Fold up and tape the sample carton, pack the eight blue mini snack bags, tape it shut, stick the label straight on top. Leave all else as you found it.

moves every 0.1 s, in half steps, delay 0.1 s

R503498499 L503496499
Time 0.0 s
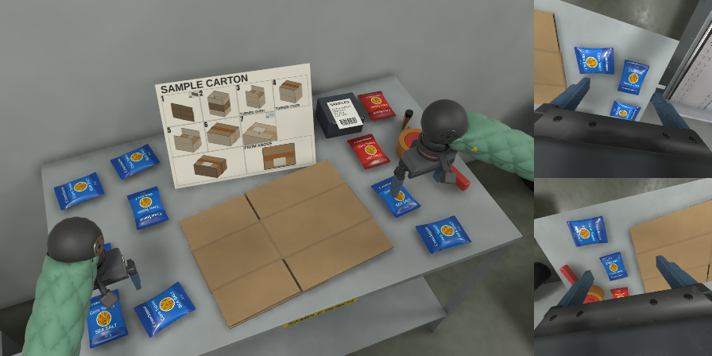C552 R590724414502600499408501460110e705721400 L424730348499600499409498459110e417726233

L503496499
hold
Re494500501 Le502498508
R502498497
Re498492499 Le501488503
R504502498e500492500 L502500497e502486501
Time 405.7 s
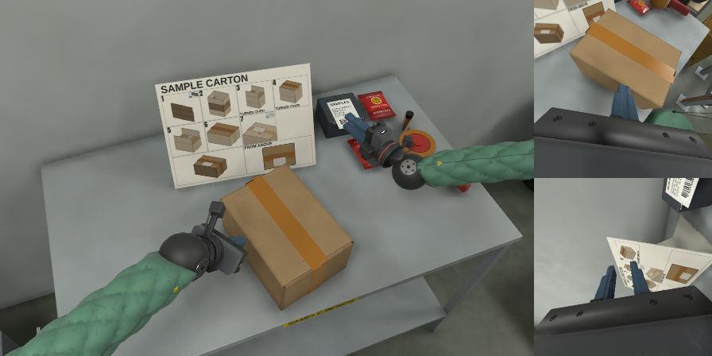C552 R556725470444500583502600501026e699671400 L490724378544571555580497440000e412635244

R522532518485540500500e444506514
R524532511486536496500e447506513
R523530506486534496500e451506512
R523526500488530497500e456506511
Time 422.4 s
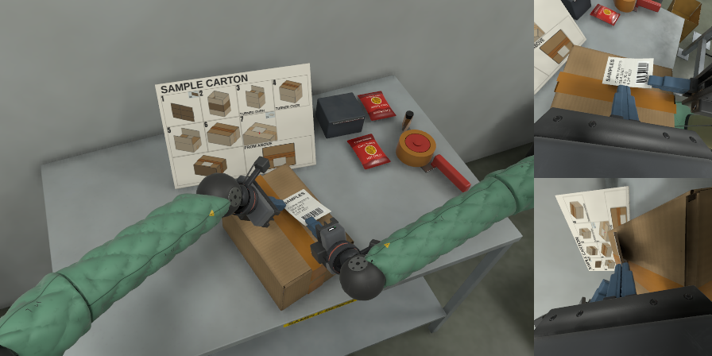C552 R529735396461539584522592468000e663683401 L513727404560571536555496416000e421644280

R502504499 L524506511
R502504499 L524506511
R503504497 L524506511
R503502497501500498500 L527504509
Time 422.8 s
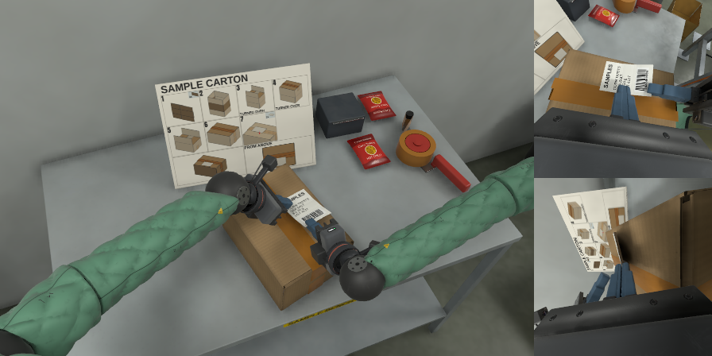C552 R529736396461540583522592467000e663684400 L518729406560571536555496416000e423645284

R503504497499500498500 L527506509e515508531
R503504497 L525506509
R505504497 L525508509
R505502497 L525510507
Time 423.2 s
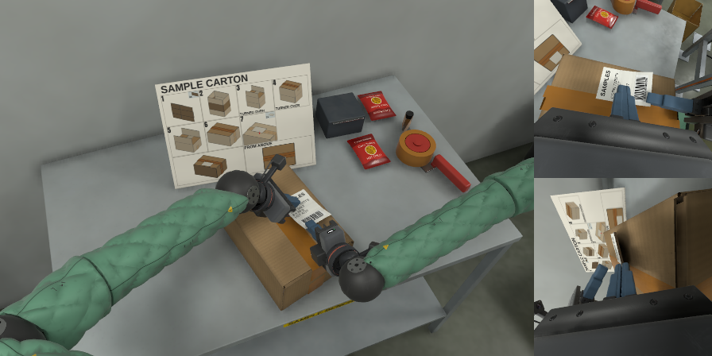C552 R529738396462541583523591466000e663684400 L522731408560571536555496416000e425646288

R503502497 L523514506
R503504497 L521516506
R503504497 L518516503
R502502499 L516514500
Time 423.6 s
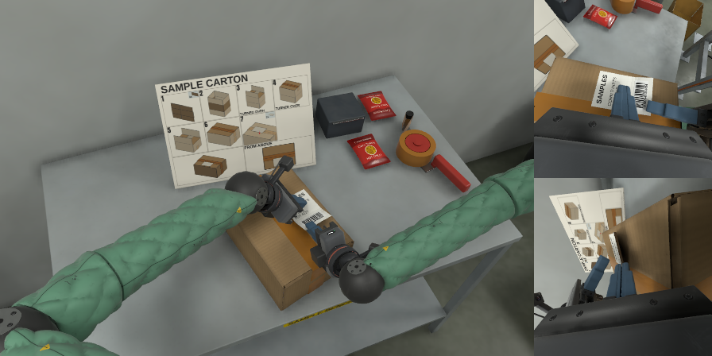C552 R529739396462540583523591466000e663685399 L526734410560571536555496416000e427648292

R502502499498500499500 L515512500
R503500497 L511508499
L506504500
L504500499
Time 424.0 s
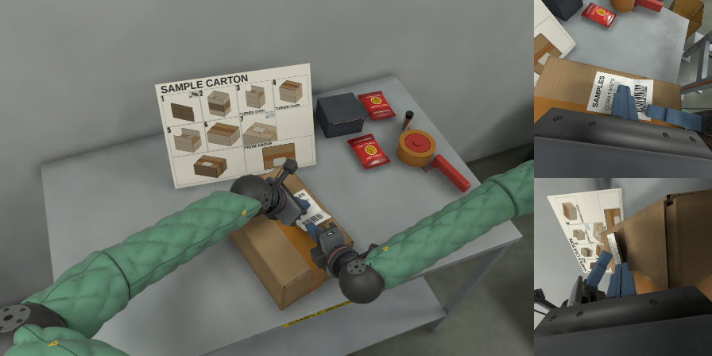C552 R529740396462541583524591465000e663685399 L528737410560571536555496416000e428650293

hold
hold
hold
hold
L504500499
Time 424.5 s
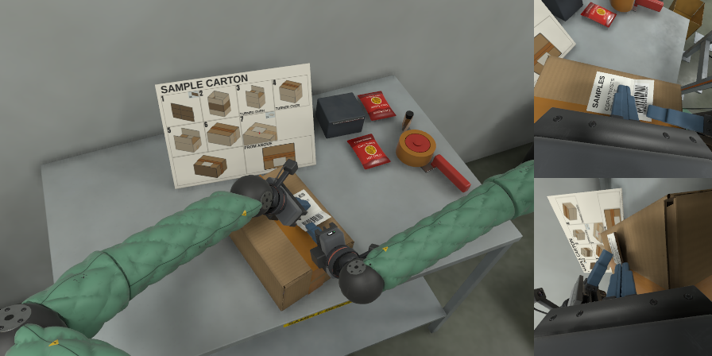C552 R529740396462541583524591466000e663685399 L528737410560571536555496416000e428650293

L504502499
L502502499
L502502499
L502502499
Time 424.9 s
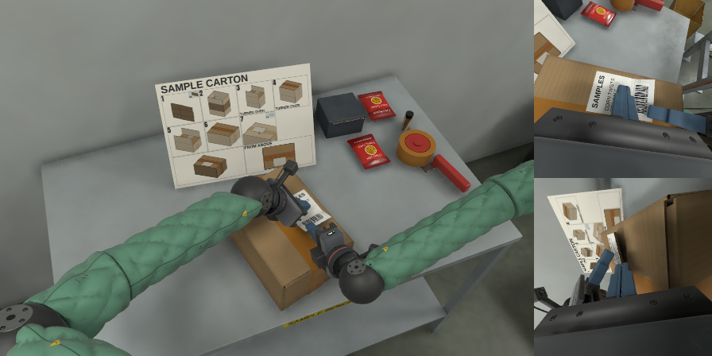C552 R529740396462541583524591466000e663685399 L528738410560571536555496416000e428650293

L502502499
L502502499
L504502499
L505504497
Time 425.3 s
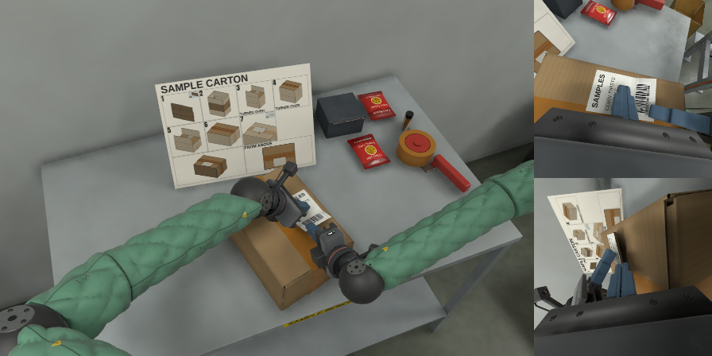C552 R529740396462541583524591466000e663685399 L528739410560571536555496416000e428651293

L503504497
L502502499
L502502499
hold
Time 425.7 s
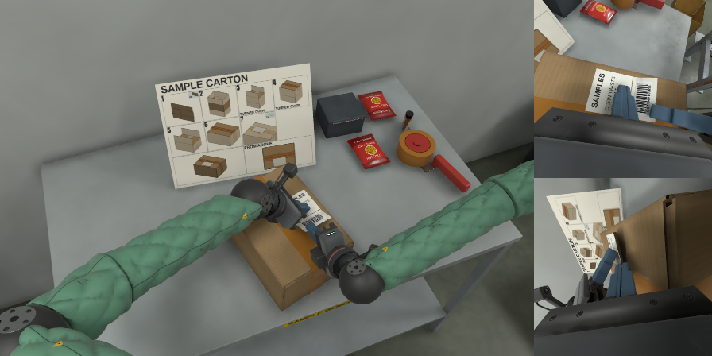C552 R529740395462542583524591465000e663685399 L528740410560571536555496416000e428652293

L503502497
hold
hold
hold
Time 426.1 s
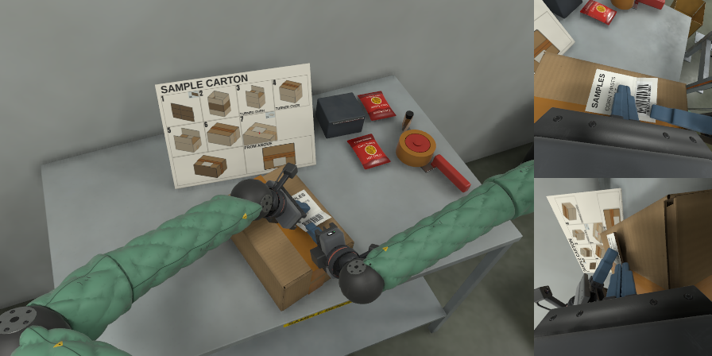C552 R529740395462542583524591465000e663685399 L528740410560571537555497416000e428652293

R502494499502500501514 L502502499
R502494499502500501508
hold
hold
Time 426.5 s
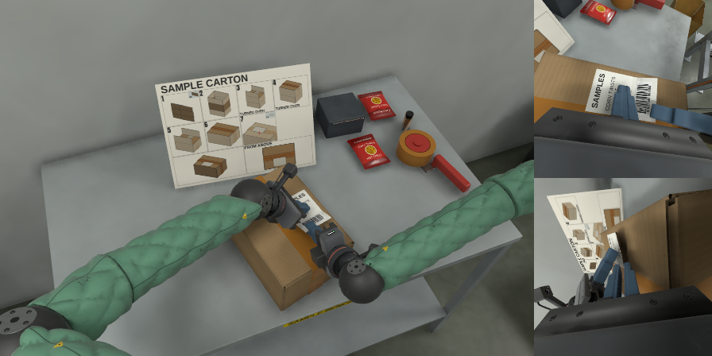C552 R529739396462541583524591465006e663685399 L528740410561571537555497416000e428652293

hold
R505498495
R505496495
R506494491
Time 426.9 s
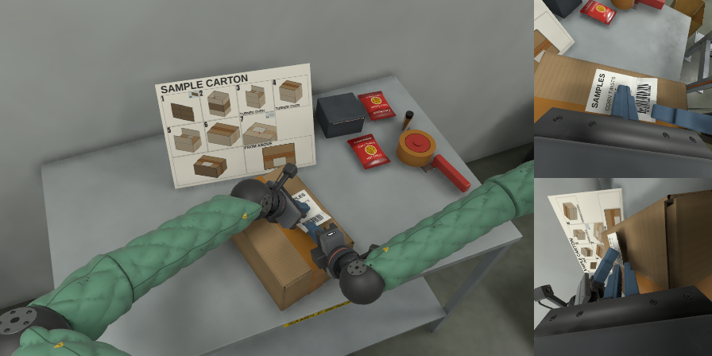C552 R530739395462541583524591466006e663685399 L528740410561571537555497416000e429652293

R507490489
R510490486e499494504
R510490484
R509490484
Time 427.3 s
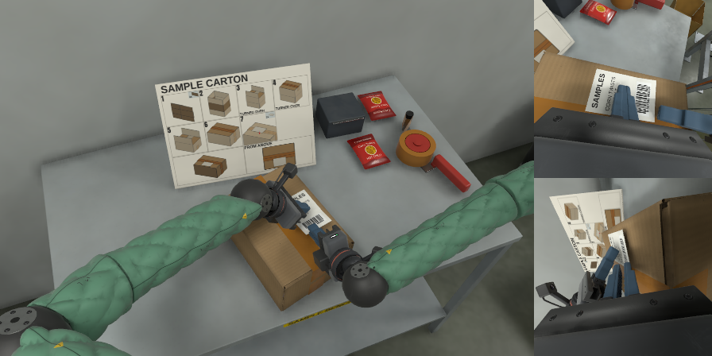C552 R531738393462541583524591466006e663685400 L528740410561571536555496416000e429652293

R508492486
R507492489
R507492489
R505494491
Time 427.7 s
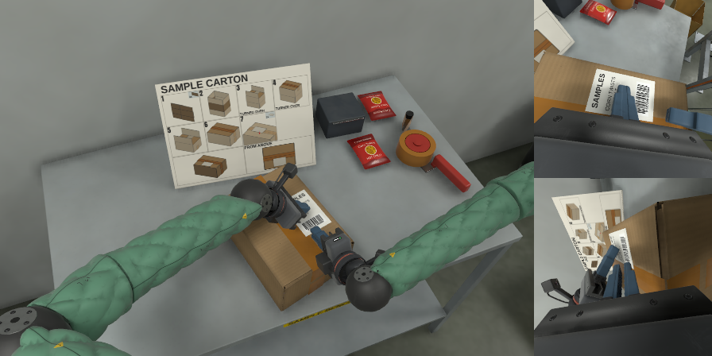C552 R532737390462541583524591466006e664685399 L528740410561571536555496416000e429652293

R503494495
hold
hold
hold
R511490499
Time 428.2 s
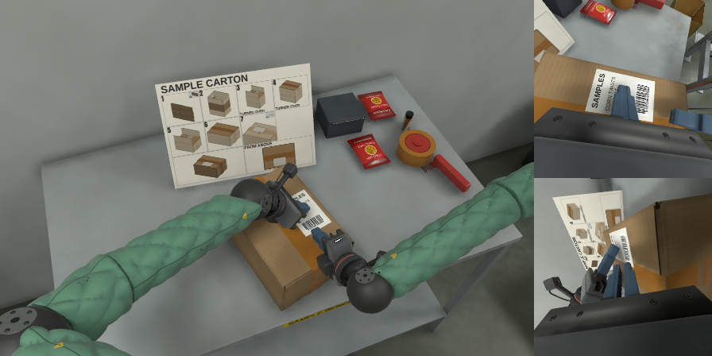C552 R532736390462541583524591466006e664685399 L528740410561571536555496416000e429652293

R518478501500500500505
R529468501
R534462503500500500513e532476513
R546458514499500502500e546466514
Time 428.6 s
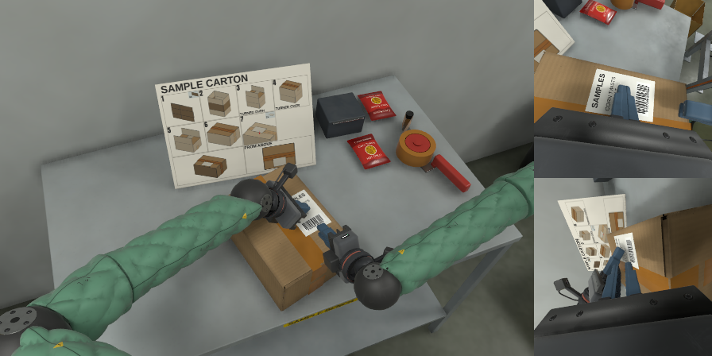C552 R537731390462541583524591466019e668682401 L528740410561571536555496416000e429652293

R554456531499500502508e562458517
R556462544498500501500e569456514
R554468552498500499509e567458512
R551470557498500501500e566456507
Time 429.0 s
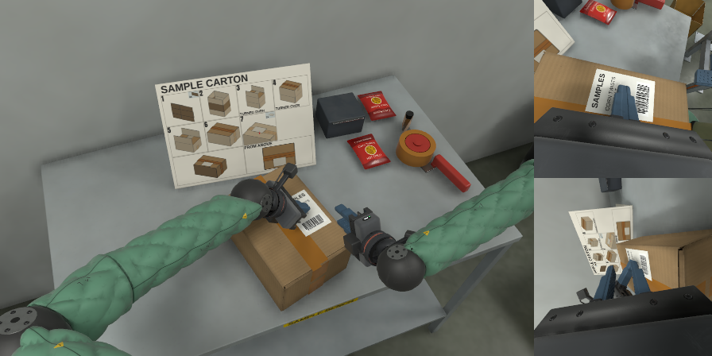C552 R548724398462542582523591464036e682674403 L528740410561571536555497416000e428652293

R552470560498500501509e567454506
R554472560e568454502
R554476560498502499509e566456499
R552478562498502501500e563458496
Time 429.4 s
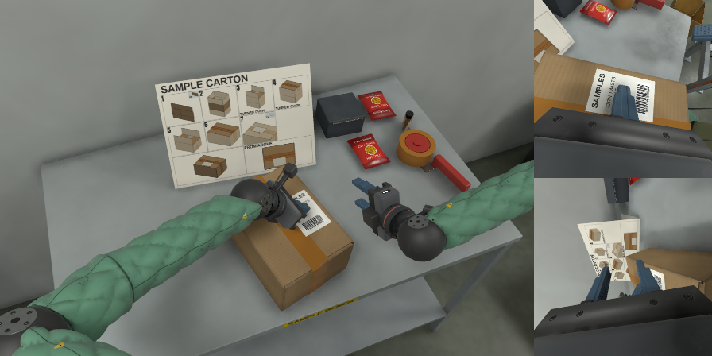C552 R558719411462543582523590463054e696665404 L528740410560571536555496416000e428652293

R548478561498500501508e559460495
R550480561498500501500e558460493 L503504497
R550480561498500501509e556460492
R550480559e552462491 L503502497
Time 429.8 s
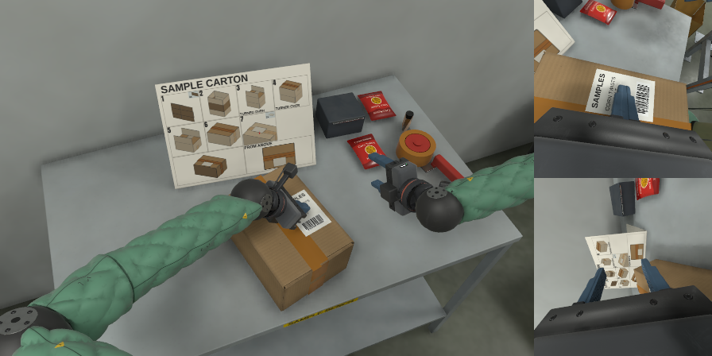C552 R568715424462545581522590461071e709656402 L528740410560571537555497416000e428652293

R550478561498500499506e551464489
R544480553498502501500e540468490
R536484545498502501503
R525488531
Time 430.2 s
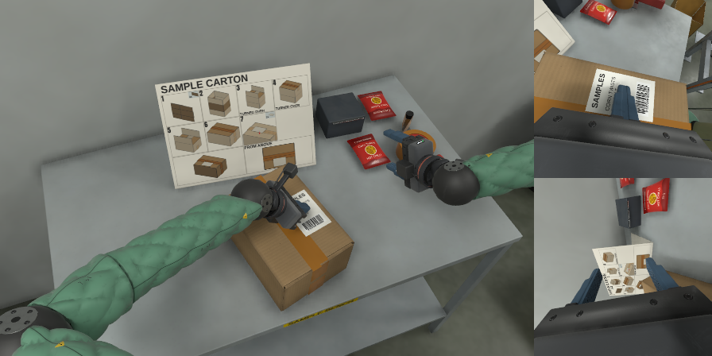C552 R577712435462546581521589459080e719649400 L528740410560571537555497416000e428652293

R519492524498500499500
R510494511
hold
hold
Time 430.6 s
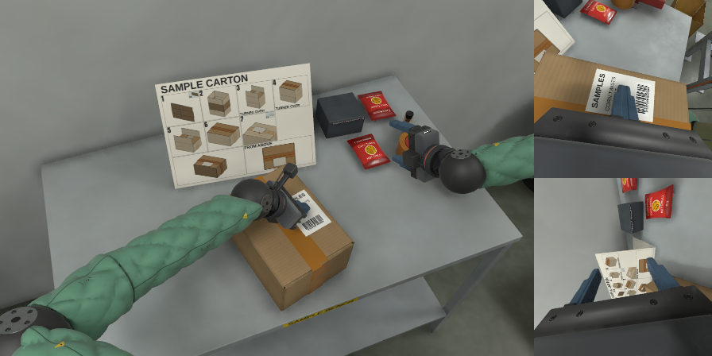C552 R579711439462546580521589459080e722647399 L528740410560571537555497416000e428652293

R501498498
hold
hold
R499498498
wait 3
L502504499500500500514
L502502499500500500509
hold
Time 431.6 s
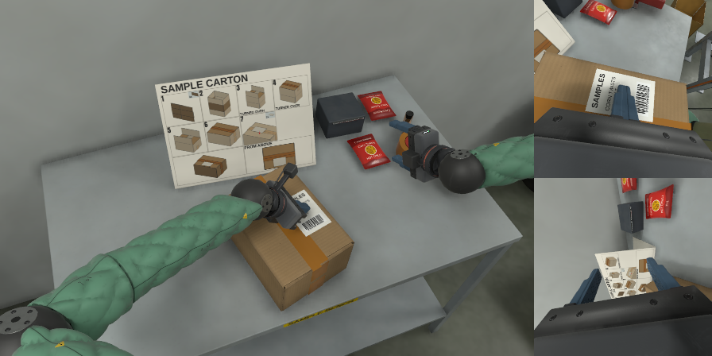C552 R579711439462546580521589459080e722647399 L528740410560571537555497416000e428652293

R499498498
L501504496500500500508
hold
hold
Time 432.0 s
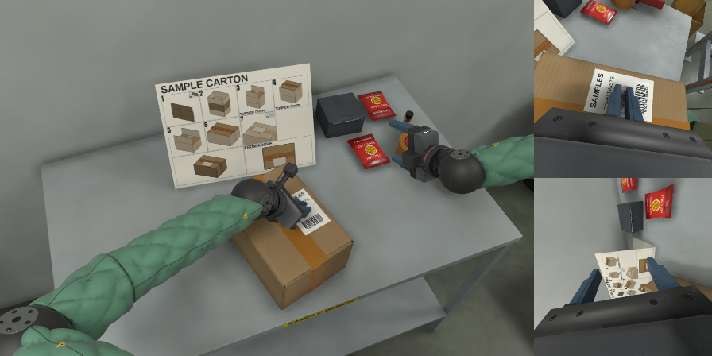C552 R579711439462546580521589459080e722648399 L528740410560571537555497416017e428652293

L501502498
L501502498499500502509
hold
hold
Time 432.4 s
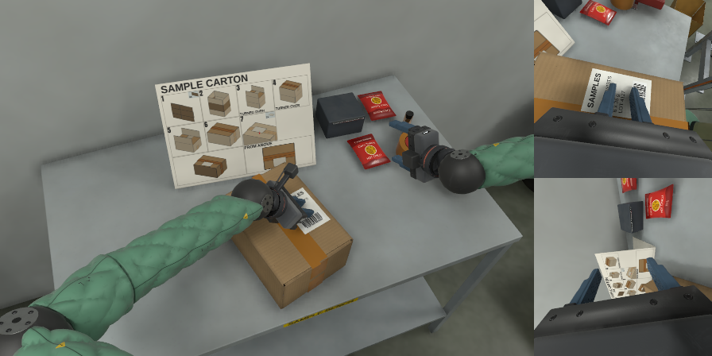C552 R579711439462546580521589459080e722648399 L528740410560571537554497416026e428652293

hold
L501502496500500500509
hold
L501502496
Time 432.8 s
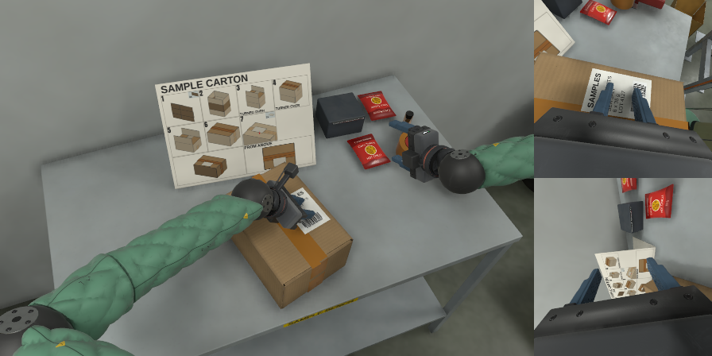C552 R579711439462546580521589459080e722648399 L528740411560571537554497416035e428652293

hold
L501500496498500501509
L501502496
L501502496500500500500
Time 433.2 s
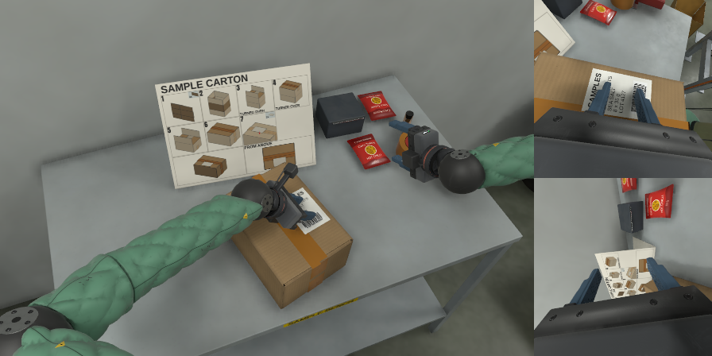C552 R579711439462546580521589459080e722648399 L528740411560571536555497416044e428652293

hold
L501502496500500500509
hold
hold
